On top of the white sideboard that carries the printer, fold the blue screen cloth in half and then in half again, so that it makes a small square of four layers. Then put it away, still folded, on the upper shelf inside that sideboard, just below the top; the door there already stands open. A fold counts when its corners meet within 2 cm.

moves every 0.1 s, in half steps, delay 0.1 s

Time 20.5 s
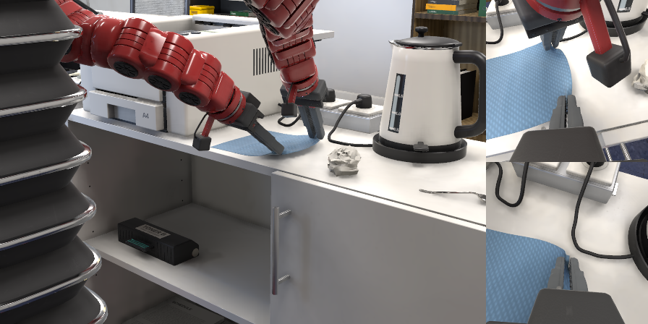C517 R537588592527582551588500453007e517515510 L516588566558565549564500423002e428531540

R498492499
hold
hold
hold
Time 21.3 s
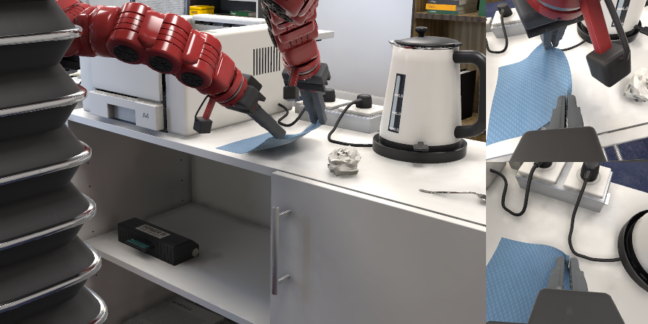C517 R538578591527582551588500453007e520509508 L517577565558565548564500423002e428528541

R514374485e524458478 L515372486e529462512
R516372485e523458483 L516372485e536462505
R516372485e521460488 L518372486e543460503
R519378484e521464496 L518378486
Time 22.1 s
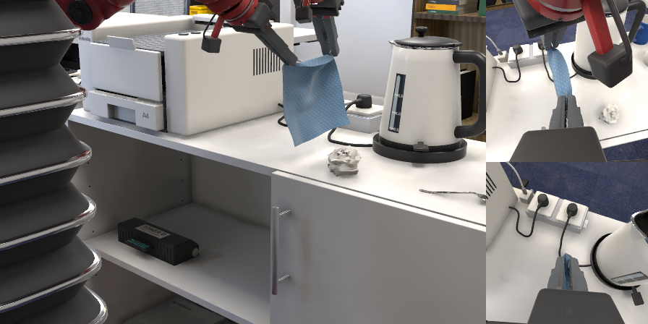C517 R542547588527582551588500453007e526499504 L521546561558565549564500423002e437518542

hold
hold
hold
hold
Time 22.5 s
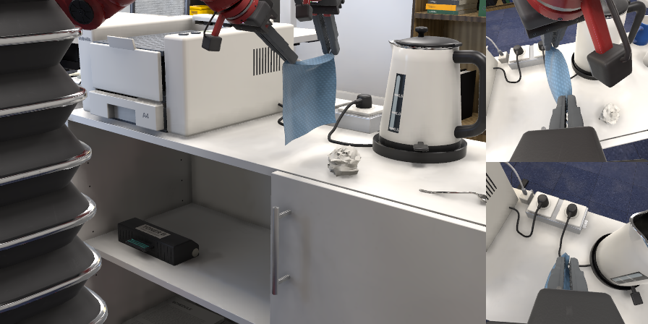C517 R542547588527582551588500453007e526499504 L521546561558565549564500423002e437518542

hold
L500496497
R498498499
hold
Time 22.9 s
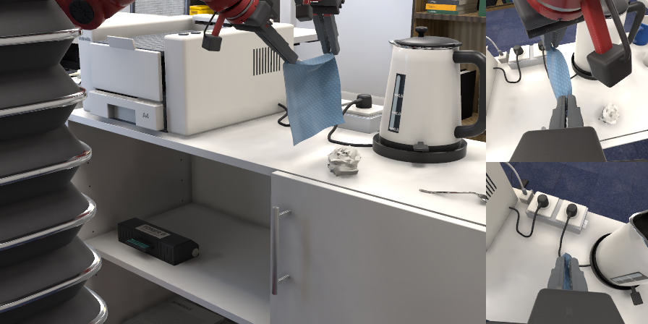C517 R542547588527582551588500453007e526499504 L521546561558564549564500423002e437518542

L498498499
hold
hold
hold
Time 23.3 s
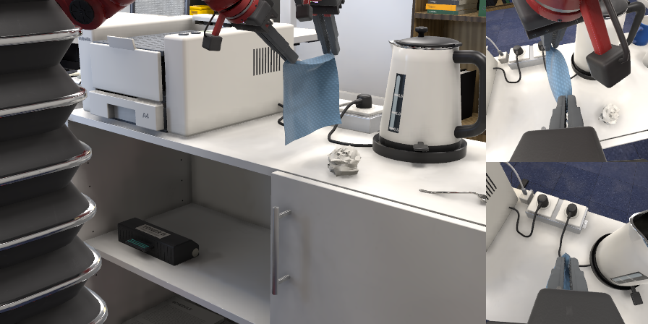C517 R542547588527582551588500453007e526499504 L521546561558564549564500423002e437518542

hold
R487508510 L487508508
R474518521 L474518518
R459530531 L459532531
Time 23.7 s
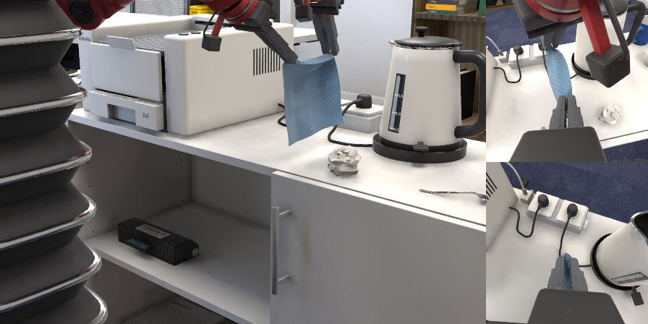C517 R541548589527582551588500453007e525500505 L520547562558564549564500423002e436519543

R451540538 L450542540
R446548542 L447550543
R446554542 L449554541
R448560539 L449562541
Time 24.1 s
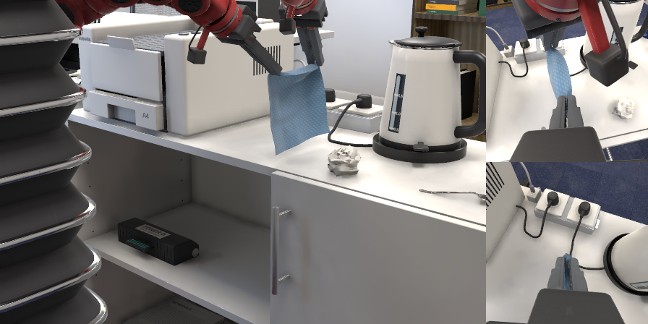C517 R533555596527582551588500453007e519504512 L512555569558565549565500424002e425521545

R451564535 L451566538
R452568534 L453568535
R456568532 L455570533
R459566527 L462566527
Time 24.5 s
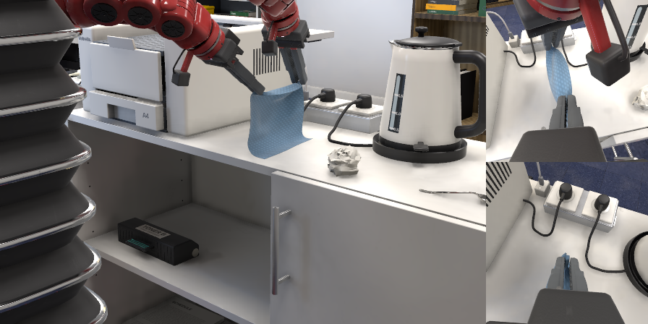C517 R526566602527582551588500453007e512510517 L505566575558564550565500424002e416523546

R471564518 L470564520e470516503
R494550501 L494552501e496518495
R520538477 L521538478e521518486
R538524463 L541526463
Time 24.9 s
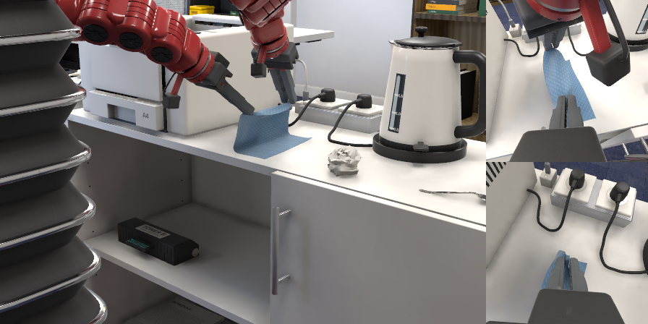C517 R524576603527582551588500453007e508514519 L503575577559564549564500424002e414526545

R546520459 L544522458
R535514467 L534514465
hold
hold
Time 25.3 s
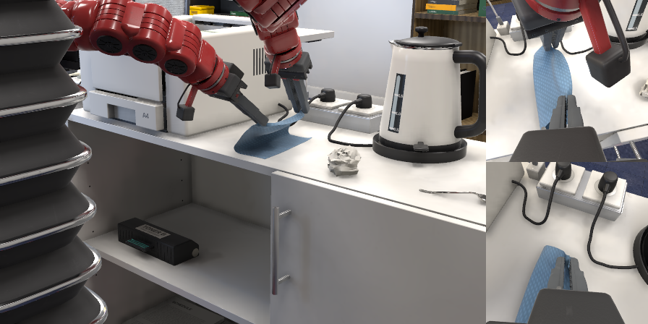C517 R530579598527582551588500453007e512515514 L509578571559564549564500424002e420529541

R501498498
hold
hold
hold
hold
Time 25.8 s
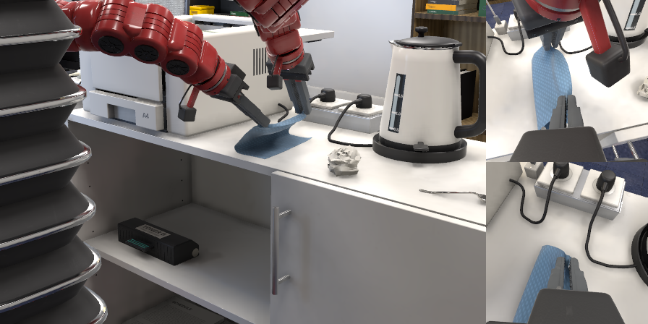C517 R530579598527582551588500453007e512515514 L509578571558564549564500423002e420529541

R490514510 L492516504
R484532518 L487532508
R486546515 L492546504
R496550505 L505548494
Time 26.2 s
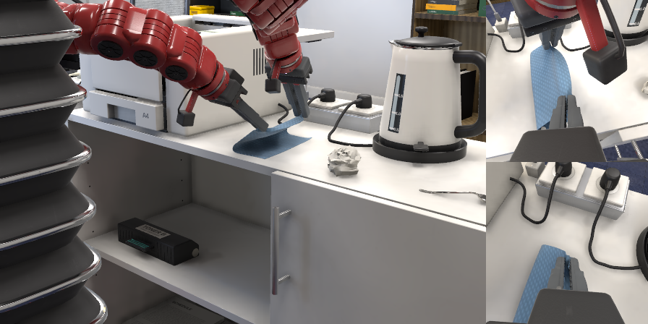C517 R529583600526582551588501453007e509517516 L508582572558564550565501424002e419530540

R506546495 L512544487
R510542490 L512542484
R505530494 L511530488
R502522494500500500504 L505522494500500500510
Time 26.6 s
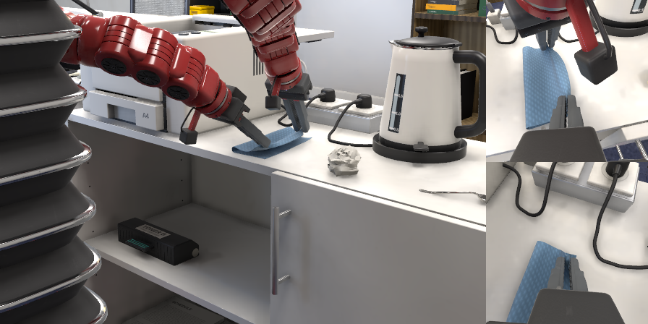C517 R530590599527582551588500453007e508520517 L510589570559564550564500424002e422532537

hold
R501502498500500500510 L500502497500500500516
R501494498 L501494496
R501486498 L501488496
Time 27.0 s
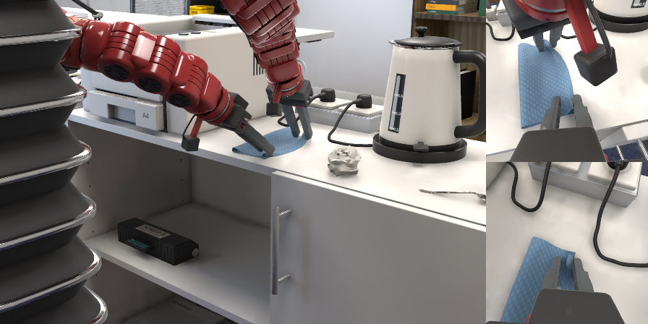C517 R530592599526582551588500453017e508520517 L510591570558564550565501424018e423533536

R492472504e509486502 L493474502
R482458511501500498492 L480460513500500500491
R461462525 L461462528
R447474537500500500488 L443472542500500500482e445482543
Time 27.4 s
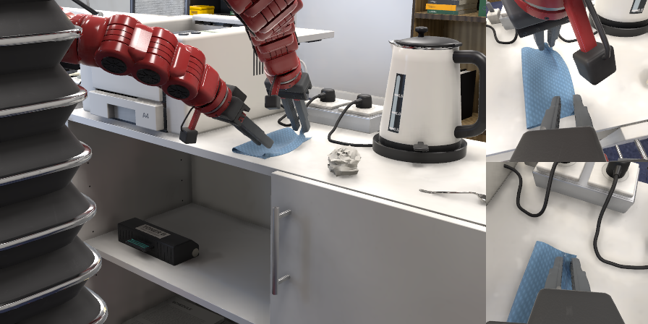C517 R528587601527582551588500453008e508518517 L508586572558565549565500424010e419531539

R435490546 L434490548e438484546
R437502547500500500500 L434506548
R449518534 L451520535501500498500
R467532520 L465532523
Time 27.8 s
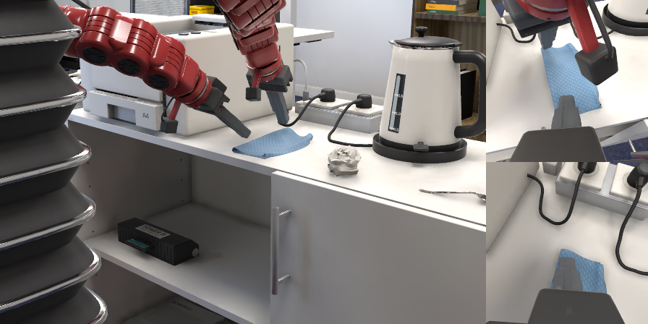C517 R519587608527582551588500453000e501518525 L498586579558565549564500423000e410529545

R481536508 L480536513
R490530503 L492534504
L496518499
R500498497 L498498499
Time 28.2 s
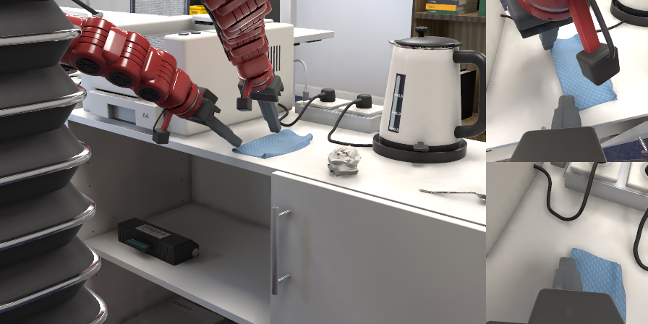C517 R516592609527582551588500453000e497520527 L496592581558564550565500424000e409531543

R500468497 L500468497
R500446497 L500448497
R498450499 L500452497
hold
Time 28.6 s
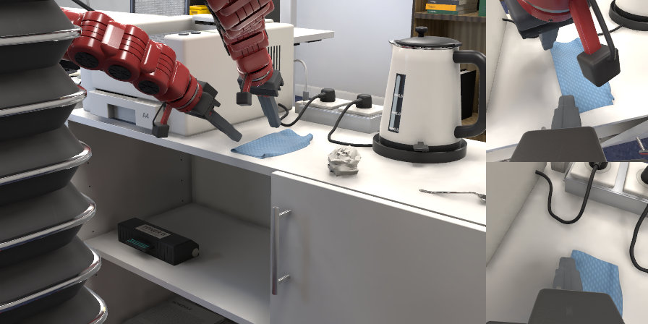C517 R516586609527582551588500453000e499519526 L496586581558565549564500424000e408528546

hold
R501496498 L501494498
hold
hold
